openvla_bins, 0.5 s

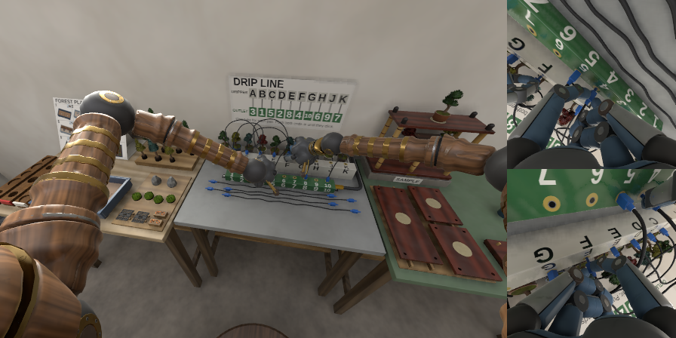R 176 -70 957, -38 7 92, -45 -89 -12, 0, tips 0 32 124, 8 1 173, 0 -27 67, -20 1 179. L 46 9 921, 15 1 99, -12 99 1, 0, tips 0 -33 124, 15 -1 176, 0 27 67, -12 -1 176. Base. Camera 702, 0 -73 -68

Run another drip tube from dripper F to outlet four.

128 128 128 128 128 128 0 128 128 128 128 128 128 128 128 128 128 128 128 128 128 128 128 128 128 0 128 128 128 128 128 128 128 128 128 128 128 128 128 128 128
